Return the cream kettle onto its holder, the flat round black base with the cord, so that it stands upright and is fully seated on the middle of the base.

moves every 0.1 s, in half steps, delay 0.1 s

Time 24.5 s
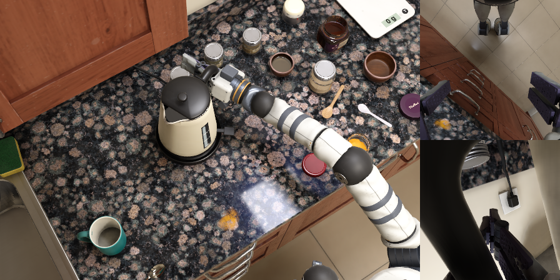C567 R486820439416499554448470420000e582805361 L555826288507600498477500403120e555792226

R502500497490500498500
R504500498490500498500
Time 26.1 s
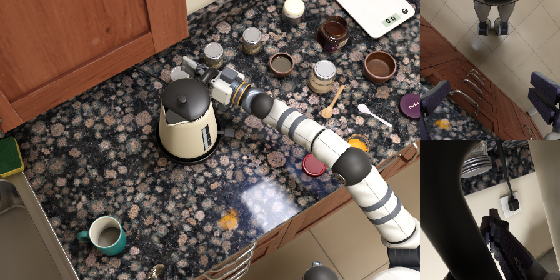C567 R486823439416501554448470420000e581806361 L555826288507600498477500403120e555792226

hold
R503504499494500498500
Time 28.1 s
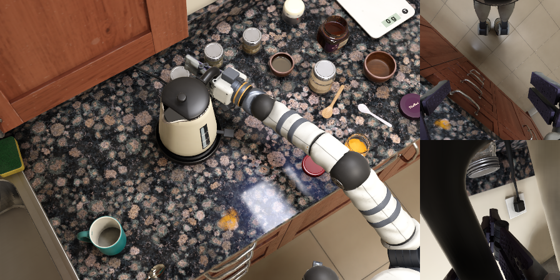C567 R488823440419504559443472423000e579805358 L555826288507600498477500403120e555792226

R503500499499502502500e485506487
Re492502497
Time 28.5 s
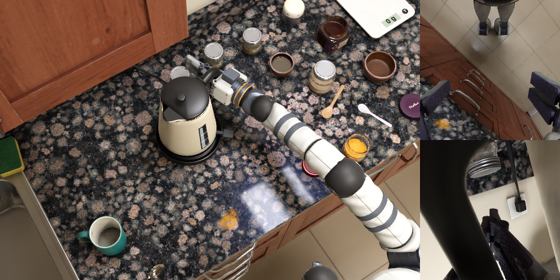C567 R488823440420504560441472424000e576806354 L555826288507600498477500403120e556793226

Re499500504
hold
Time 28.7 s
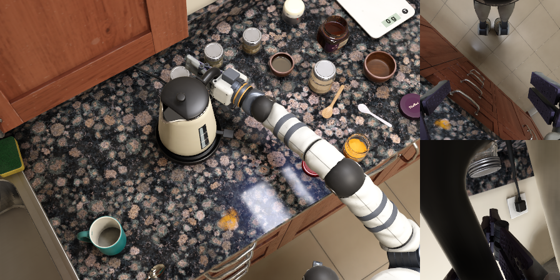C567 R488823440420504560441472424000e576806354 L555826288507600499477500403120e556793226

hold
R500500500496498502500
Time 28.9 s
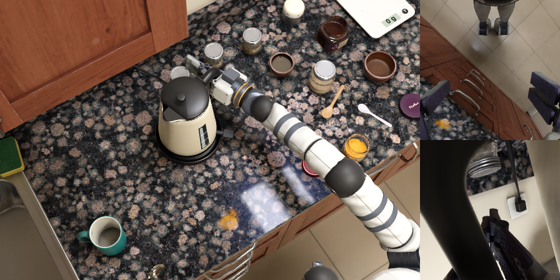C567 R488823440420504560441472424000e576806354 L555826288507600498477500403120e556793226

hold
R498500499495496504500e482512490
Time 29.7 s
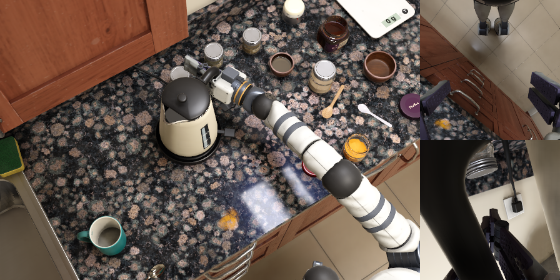C567 R487823439417504556445471422000e575808354 L555826288507600498477500403120e555793226

Re502498504
Re502498504
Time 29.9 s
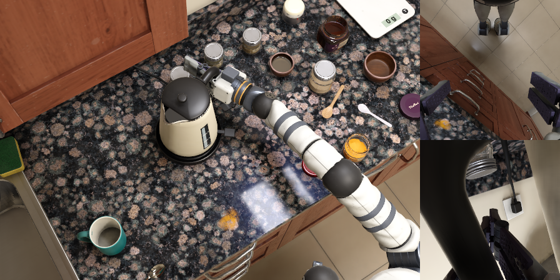C567 R487823439417505556446471421000e575808355 L555826288507600498477500403120e555793226

Re502498504
Re504498505
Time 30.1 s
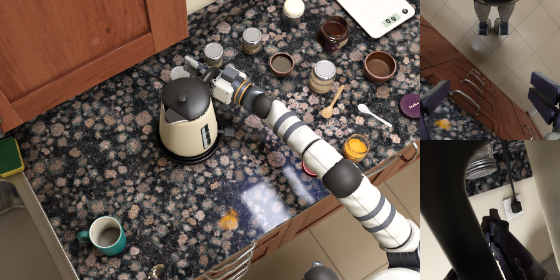C567 R487823439417505556446471421000e575808355 L555826288507600498477500403120e555793226

Re504498505
Re502498504
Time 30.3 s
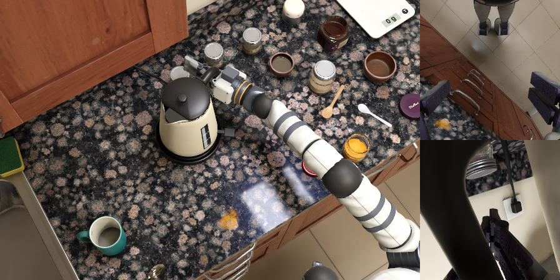C567 R487823439417505556446471421000e575808355 L555826288507600498477500403120e555793226

Re502496504
Re502496504
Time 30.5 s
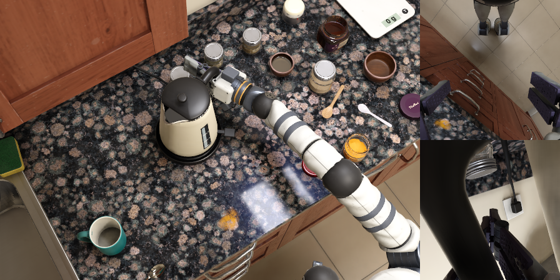C567 R487823439417504556446471421000e575808355 L555826288507600498477500403120e555793226

Re502498504
Re504498505
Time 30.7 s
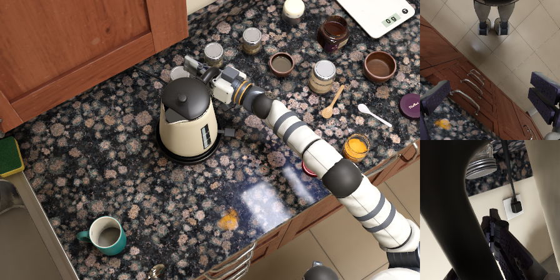C567 R487823439417504556446471421000e575808355 L555826288507600498477500403120e555793226

hold
hold
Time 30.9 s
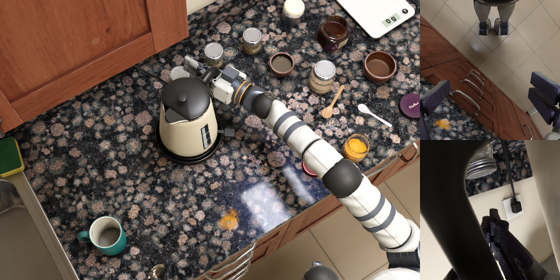C567 R487823439417504556446471421000e575808355 L555826288507600498477500403120e555793226

R503502499504502505540
R503502499505502506500
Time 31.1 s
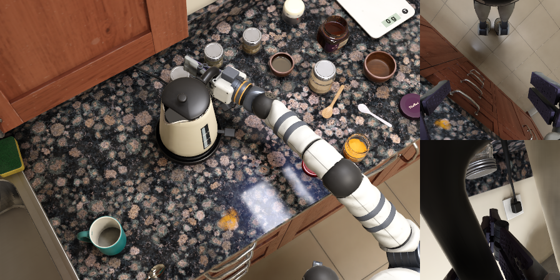C567 R487823439417504556446471421000e575808355 L555826288507600499477500403120e555793226

R503500499
R502496501499502502500
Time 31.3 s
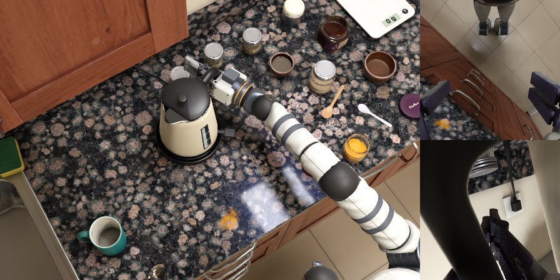C567 R487823439417501556446473421000e574808353 L555826288507600498477500403120e555793226

R503494502501502503500
R503496502502502501500
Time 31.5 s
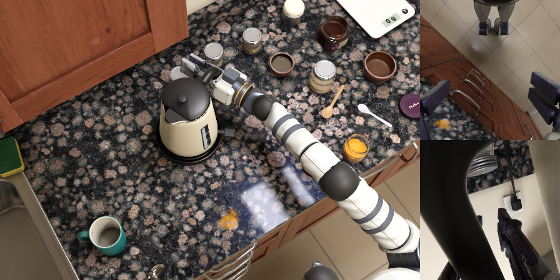C567 R488823439418500557445472421042e574808353 L555826288507600498477500403120e555793226

hold
hold
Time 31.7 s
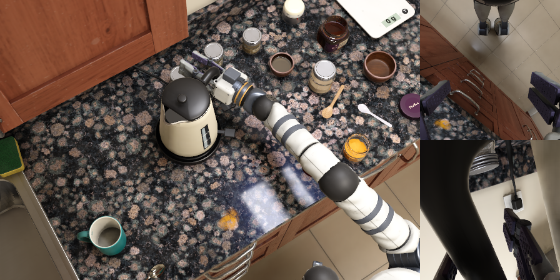C567 R488823440418500557445472421046e573808353 L555826288507600498477500403120e555793226

hold
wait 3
R498500503
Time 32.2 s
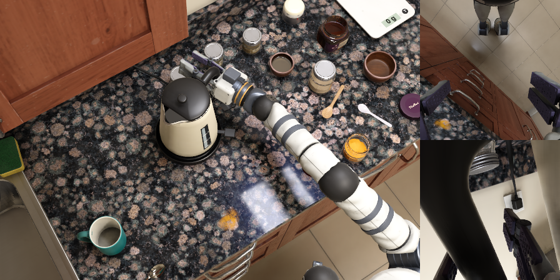C567 R488822440418500557445472421046e573808353 L555826288507600498477500403120e555793226

hold
hold
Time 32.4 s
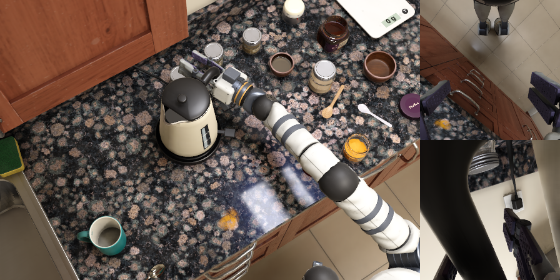C567 R488822440418500557445472421046e573809353 L555826288507600499477500403120e555793226

R500500500
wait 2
R501500498
R502500497
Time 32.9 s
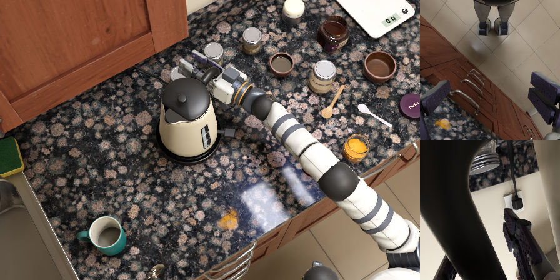C567 R488823440418500557445472421046e573809353 L555826288507600499477500403120e555793226

R509500494503500499500
R513500492505500496500
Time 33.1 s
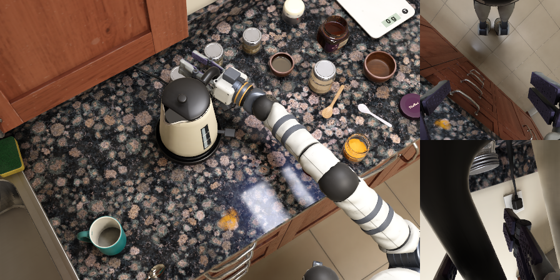C567 R488823439418500557445473421046e573809353 L555826288507600498477500403120e555793226

R518498488510502492500
R524500487515502489500
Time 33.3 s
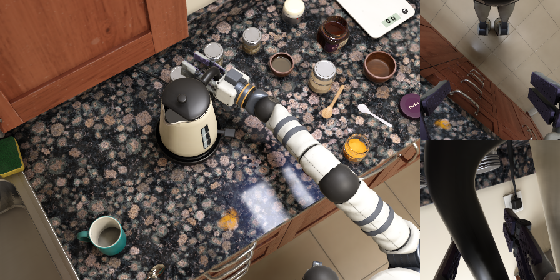C567 R489823439418500557445474421046e573807351 L555826288507600498477500403120e555793226

R527500485518500488500e487492462
R530500482518500488500e482498459 Le494504501
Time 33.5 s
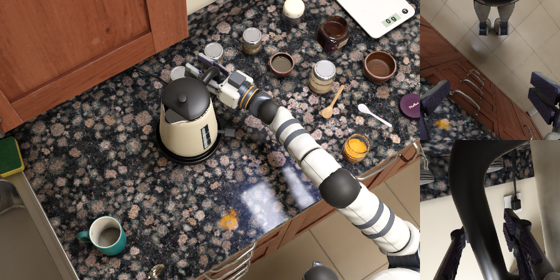C567 R492823437418500558443483420046e573806348 L555826288507600498477500403120e555793227

R529500479513500492500e483500454
R530500477505500496500e485500458
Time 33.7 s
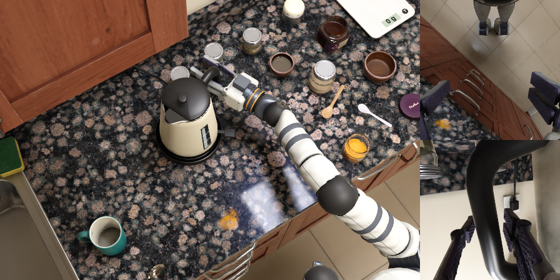C567 R496823435418499558443490419046e571805344 L555826288507600498477500403120e555793227

R532498478e487500459
R531500480e487502462
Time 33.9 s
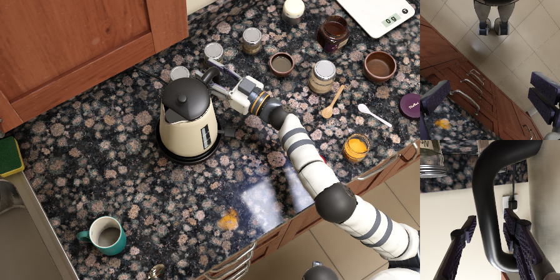C567 R498822433418499557443491418046e570805339 L555826288507600498477500403120e555794227

R529502479e488506465
R529502479
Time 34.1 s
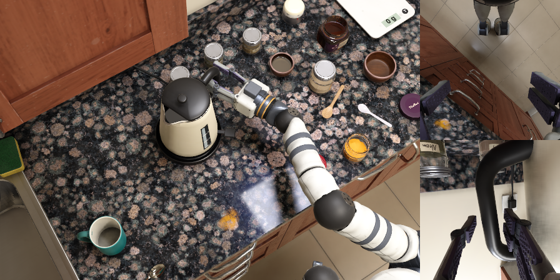C567 R503822430418499557443491418046e569805335 L555826288507600498477500403120e555794227

R530502477
R533500477500500500540
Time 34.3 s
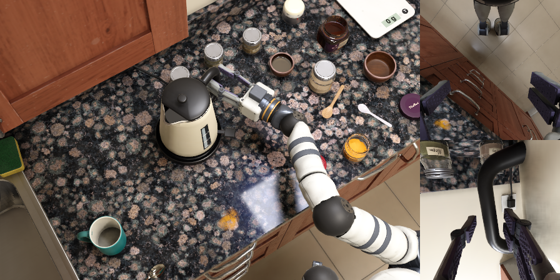C567 R506822428418499558443491419046e568805332 L555826288507600498477500403120e555794227

R532498478498500499540e502492472
R533492481498500496540e499498470
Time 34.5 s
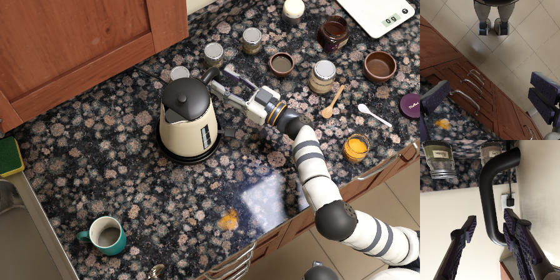C567 R509823426418499558443491419046e569804329 L555826288507600498477500403120e555794227

R534486482496500492540e499498470
R535478481494500491540e503492471
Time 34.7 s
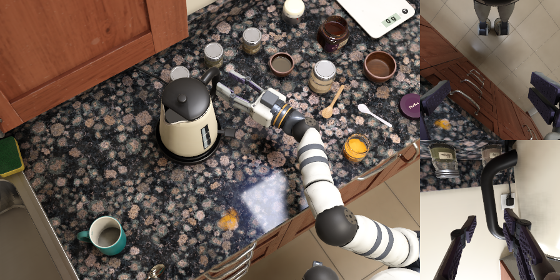C567 R513821423418501558442492419046e569804326 L555826288507600498477500403120e555794227

R533472484492500490540e508488474
R528470488491500489540e511490481
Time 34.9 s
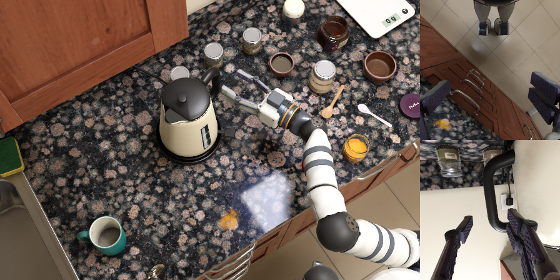C567 R516819422418504558442492419058e569803322 L555826288507600498477500403120e555794227

R523470492491500489533e507494486
R520470492492500490500e502498487
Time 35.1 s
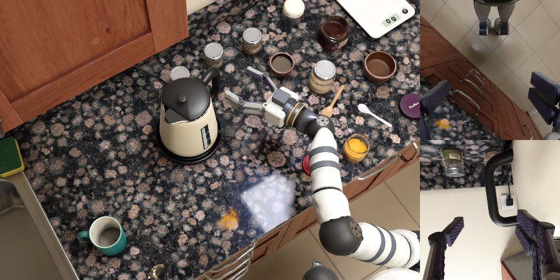C567 R520816420419511557442491419095e570802320 L555826288507600498477500403120e555794227

R513476495496500492500e498502492
R507486497496500495500
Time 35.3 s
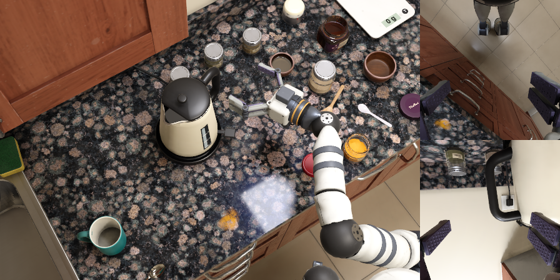C567 R522812419419515557442491419120e570801319 L555826288507600498477500403120e555794227

R501492498e497504498
hold
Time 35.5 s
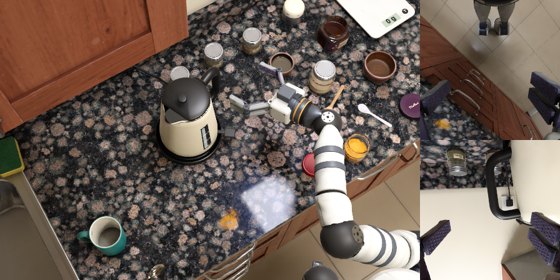C567 R522812419419517557442492419120e570801319 L555826288507600498477500403120e555794227

hold
hold
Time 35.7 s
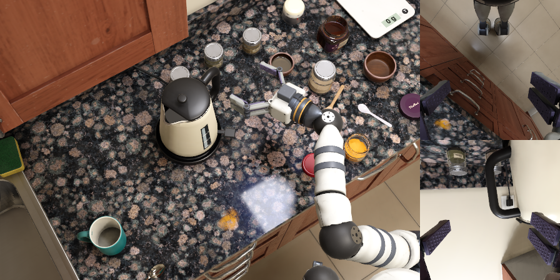C567 R522811419419517557441491419120e570802318 L555826288507600498477500403120e555794227

hold
hold
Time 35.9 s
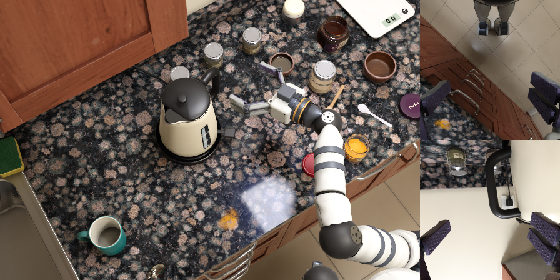C567 R522811419419517557441491419120e570802318 L555826288507600498477500403120e555794227

hold
hold
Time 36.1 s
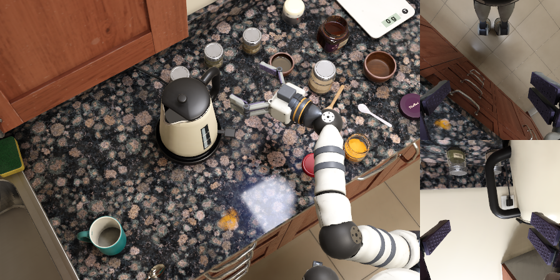C567 R522811419419517557441491419120e570802318 L555826288507600498477500403120e555794227

hold
hold
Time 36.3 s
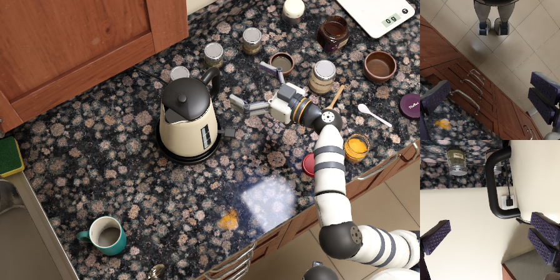C567 R522811419419517557441491419120e570802318 L555826288507600498477500403120e555794227

done
